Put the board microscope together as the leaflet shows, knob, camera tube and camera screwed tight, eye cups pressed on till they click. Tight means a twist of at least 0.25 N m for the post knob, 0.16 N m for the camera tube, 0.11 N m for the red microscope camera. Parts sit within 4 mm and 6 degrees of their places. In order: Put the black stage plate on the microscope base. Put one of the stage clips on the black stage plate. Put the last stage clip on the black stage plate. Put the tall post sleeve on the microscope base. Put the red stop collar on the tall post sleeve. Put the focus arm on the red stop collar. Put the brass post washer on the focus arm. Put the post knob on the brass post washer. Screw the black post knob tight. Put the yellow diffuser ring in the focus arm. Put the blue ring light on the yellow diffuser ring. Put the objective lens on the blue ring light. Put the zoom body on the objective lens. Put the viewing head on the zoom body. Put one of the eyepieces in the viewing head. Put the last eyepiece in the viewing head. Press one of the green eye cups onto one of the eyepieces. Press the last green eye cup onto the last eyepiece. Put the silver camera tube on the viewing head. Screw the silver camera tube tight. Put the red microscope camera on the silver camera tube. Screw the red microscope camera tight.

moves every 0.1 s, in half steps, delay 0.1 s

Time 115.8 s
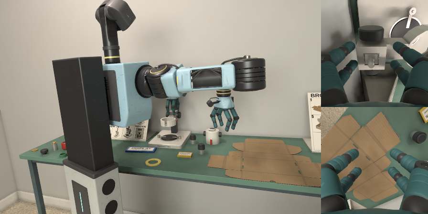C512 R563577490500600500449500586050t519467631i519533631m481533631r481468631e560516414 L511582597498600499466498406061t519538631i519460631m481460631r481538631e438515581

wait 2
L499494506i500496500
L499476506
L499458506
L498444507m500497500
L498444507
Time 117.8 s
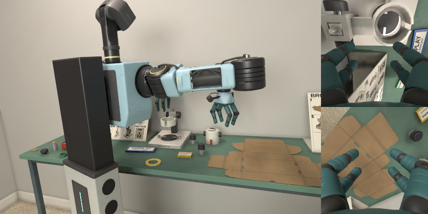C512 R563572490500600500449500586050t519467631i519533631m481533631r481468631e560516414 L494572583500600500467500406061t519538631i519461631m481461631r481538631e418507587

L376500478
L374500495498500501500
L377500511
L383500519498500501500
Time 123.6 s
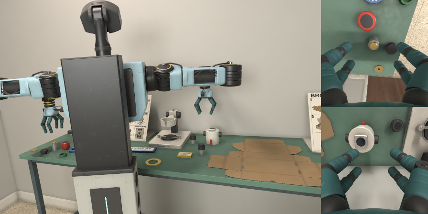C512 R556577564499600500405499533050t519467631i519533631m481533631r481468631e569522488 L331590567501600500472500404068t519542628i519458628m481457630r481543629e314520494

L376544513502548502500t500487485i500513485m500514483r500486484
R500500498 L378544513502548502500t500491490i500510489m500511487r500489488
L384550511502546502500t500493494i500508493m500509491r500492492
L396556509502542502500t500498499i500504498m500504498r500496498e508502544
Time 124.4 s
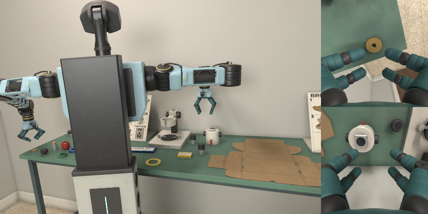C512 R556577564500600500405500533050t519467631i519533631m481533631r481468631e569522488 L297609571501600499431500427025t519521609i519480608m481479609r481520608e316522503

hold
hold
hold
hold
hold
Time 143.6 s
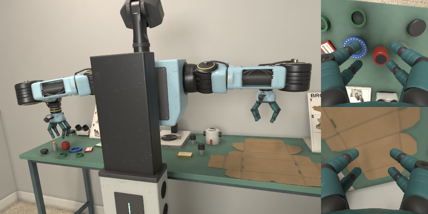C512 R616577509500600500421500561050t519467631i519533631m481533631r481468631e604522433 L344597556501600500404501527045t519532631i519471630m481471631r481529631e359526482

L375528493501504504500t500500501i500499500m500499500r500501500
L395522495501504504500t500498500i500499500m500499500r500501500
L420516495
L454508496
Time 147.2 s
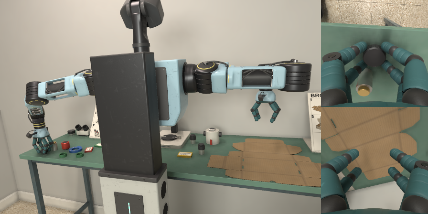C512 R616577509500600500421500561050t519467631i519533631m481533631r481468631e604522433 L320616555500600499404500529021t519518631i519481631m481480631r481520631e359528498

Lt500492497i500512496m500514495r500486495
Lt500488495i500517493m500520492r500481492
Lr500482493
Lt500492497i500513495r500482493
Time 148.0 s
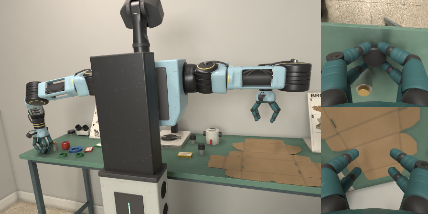C512 R616577509500600500421500561050t519467631i519533631m481533631r481468631e604522433 L320616555500600499404500529008t519512629i519488629m481482630r481518630e359528497

L499456498t499494498
L499452498i500511496
L501454497t499492497i500514494m500522491r500477490
L501466497t499490496i500516493m500523490
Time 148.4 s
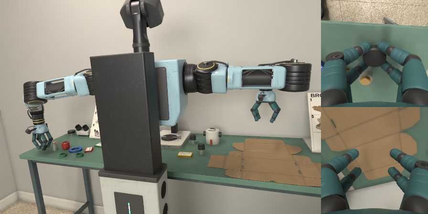C512 R616577509500600500421500561050t519467631i519533631m481533631r481468631e604522433 L320609555500600500404500529009t519513629i519487629m481482630r481518630e358527494

hold
Lt499493497i500513494m500520491r500480491
L499498498t499495498i500509496m500517493r500483493
hold
hold
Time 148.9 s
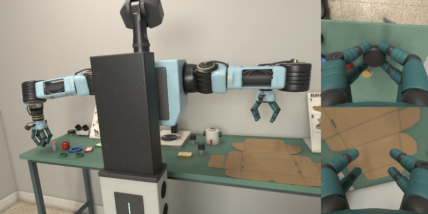C512 R616577509500600500421500561050t519467631i519533631m481533631r481468631e604522433 L321605555500600499404500529010t520513629i519486629m481482631r481518631e358526493

L506474500r501482493e501504489
L519452500
L551444500502498499500
L582454500500494500500t499493497i501512495m501520492r501479491
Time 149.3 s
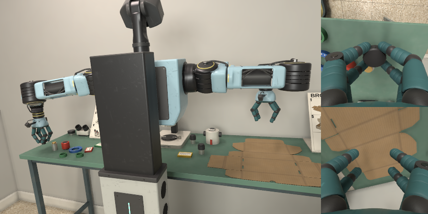C512 R616577509500600500421500561050t519467631i519533631m481533631r481468631e604522433 L322600555500600500404500529011t520513629i519486629m481482631r481518631e358527491

L606466503500492500500t499492497i501514494m501522491r501477490
L615474504499492498500t499490496i501516493m501524489r501475489
L620478505501492497500i501516493m501524489r501476489e503502472
L621478504501492497500i501516493m501524489r501476489e503504482
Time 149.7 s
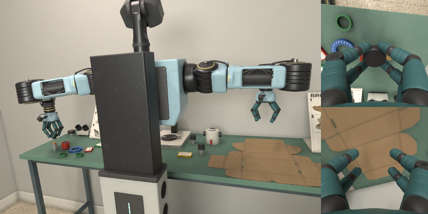C512 R616577509500600500421500561050t519467631i519533631m481533631r481468631e604522433 L340594556499600500403499525010t520513629i519487629m481482631r481518631e358525483

L623478503499492498500i501516493m501524489r501475489e501502491
L621478502499492498500e500498500
L621480502499492498500e499498509
L621480504501492497500e498500513
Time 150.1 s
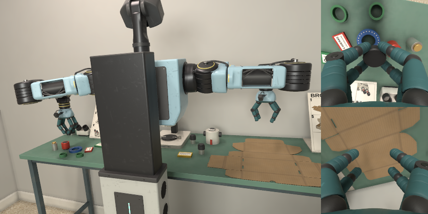C512 R616577509500600500421500561050t519467631i519533631m481533631r481468631e604522434 L362590557498600500402498520010t520513629i519487629m481482631r481518631e359525481

L623480503501492496500e497500524
L623478503499492496500e495496535
L621480502499492498500e497500547
L621480502499492498500i501516493m501524488r501475488
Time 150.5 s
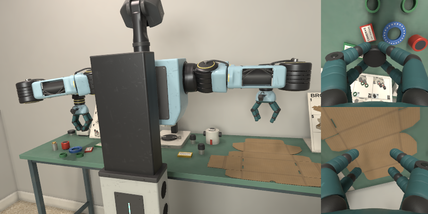C512 R616577509500600500421500561050t519467631i519533631m481533631r481468631e604522434 L383586558499600501401499515010t520513629i519487629m481482631r481518631e358525485

L621480504501490497500i501516493m501524488r501475488
L622478506501492497500i501516493m501524488r501475488
L621478510499492498500t498491497i501516494m501524489r501475489
L620478513499492498500i501515494m501524489r501475489
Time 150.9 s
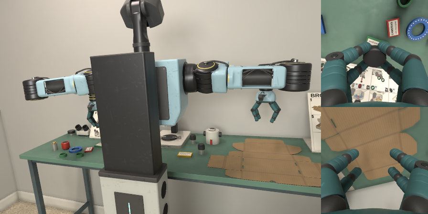C512 R616577509500600500421500561050t519467631i519533631m481533631r481468631e604522433 L405583559498600501400498510009t520513629i519487629m481482630r481518631e358524496

L618480518499492498500i502515494m501524489r501475489
L617480522501492497500i502515493m502525488r502475488
L617480529501492497500i502515493m502525489r502475488
L616478533501492497500i502515493m502525489r502475488
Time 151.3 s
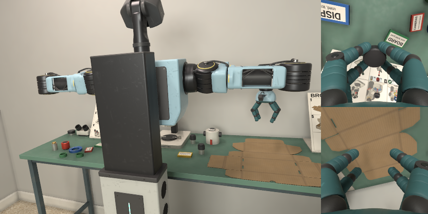C512 R616577509500600500421500561050t519467631i519533631m481533631r481468631e604522433 L425579563498600501400498505009t519513630i519487630m481482630r481519631e363521516

L616478538501492497500i502515493m502525488r502475488e574472610
L612478541501492497500i502515493m502525488r502475488
L611478543501490497500i502515493m502525488r502475488
L611478543501490497500i502515494m502525489r502475488
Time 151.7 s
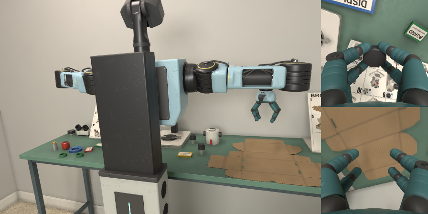C512 R616577509500600500421500561050t519467631i519533631m481533631r481468631e604522433 L445576570498600501400498499009t519513630i519487629m481482631r481519631e375516536

L613478543501492497500i502515494m502525489r502474488
L613478543501492497500i502515494m502525489r502474488
L612478545501492497500i502515493m502525488r502474487e609482556
L611480543501492497500i502515493m502525488r502474487e612482547
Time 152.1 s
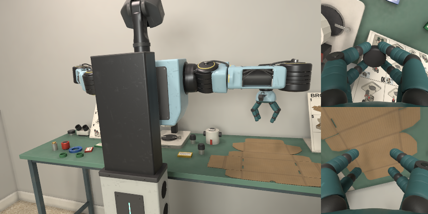C512 R616577509500600500421500561050t519467631i519533631m481533631r481468631e604522433 L465572579498600501400498494009t519512630i519487630m481482631r481519631e392513550

L611480543504492499500i502515493m502525488r502474487
L611478543504492499500i502515493m502525488r502474487
L611478543503492497500i502515493m502525488r502474487
L609478544503492497500i502515493m502525488r502474487
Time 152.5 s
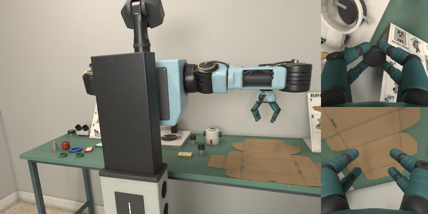C512 R616577509500600500421500561050t519467631i519533631m481533631r481468631e604523433 L485568587498600501401498489009t519512630i519487630m481482631r481519631e412510557

L609478544503492497500t498492496i502515493m502525488r502474487
L607480543504492499500t498492497i502515494m502525488r502474488
L590484536502492499500i502515494m502525488r502474488
L570486525i502515494m502525488r502474488
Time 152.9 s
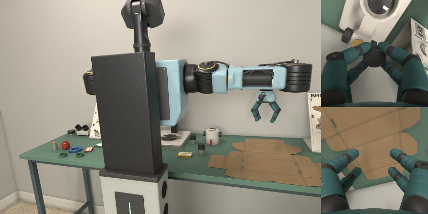C512 R616577509500600500421500561050t519467631i519533631m481533631r481468631e604523433 L504565595498600502401498484009t519513630i519487630m481482631r481519631e435510558

L539490515i502514494m502525488r502474488
L516496505503498497500i502514494m502525488r502474488
Lt499494498i502511496m502522491r502477490
Lt499496499i502507497m502519492r502481492
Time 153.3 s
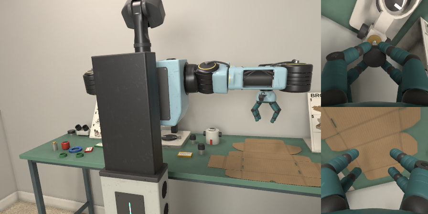C512 R616577509500600500421500561050t519467631i519533631m481533631r481468631e604523433 L512563598498600502402499482009t519513630i519487630m481482631r481519631e447511556

L497498499502500499500i502507497m502519492r502481491
L497500499i503508497m502519492r502480491
L497514497i503508497m502519492r502480492
L496530495i503508497m502519492r502480492e501508502
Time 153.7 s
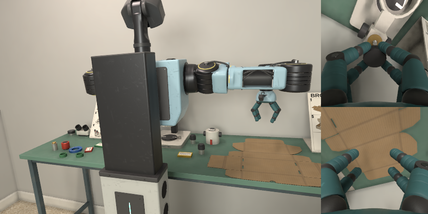C512 R616577509500600500421500561050t519467631i519533631m481533631r481468631e604523433 L512563598499600503402499482010t519513630i519487630m481482631r481519631e447511556

L496538495i503508497m502519492r502480492
L497538497i503508497m503519492r503480492
L497532497501500502500t498495498i503509497m503520491r503479491
L497524499i503509497m503520491r503479491
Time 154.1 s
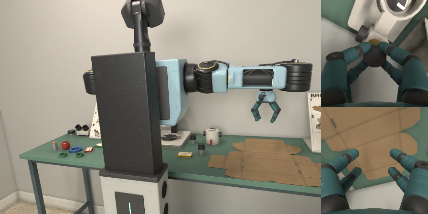C512 R616577509500600500421500561050t519467631i519533631m481533631r481468631e604522433 L512570598498600503402499482010t519513630i519487630m481482631r481519631e446513556

L497514497i503509496m503520491r503479491
Li503509496m503520491r503479491
Lt499493497i503510495m503522490r503477489
Lt499495498i503508497m503520491r503479491
L497500499t499494497i503510496m503522490r503477489
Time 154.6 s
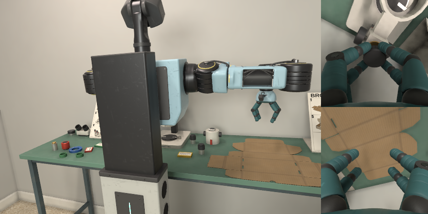C512 R616577509500600500421500561050t519467631i519533631m481533631r481468631e604522433 L512573597498600503402498482010t519513630i519487629m481482631r481519631e447514556

L497500499502506499500t499495498i503508497m503520491r503479491
L497500499502532499500t499496499i503507498m503519492r503480492
L497500499500564500500t499495499i503508498m503520492r503479491
L496500499500596500500t499496499i503507498m503519492r503480492
L496500499500618500500t498494498i503509497m503522490r503477490e492502503
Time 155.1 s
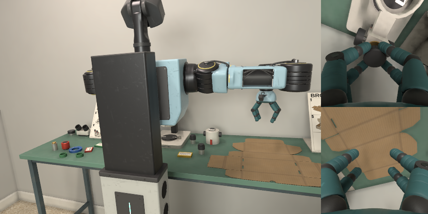C512 R616577509500600500421500561050t519467631i519533631m481533631r481468631e604522433 L512573597499600503400499499010t519513630i519487629m481482630r481519631e446515556

L498500501500628500500t498493497i503512495m503524488r503475488
L498500501500632500500t498491496i503514494m503526487r503473487
L500500500500632500500i503514494m503525488r503473487e500504500
L500500500500634500500i503514495m503525488r503473487
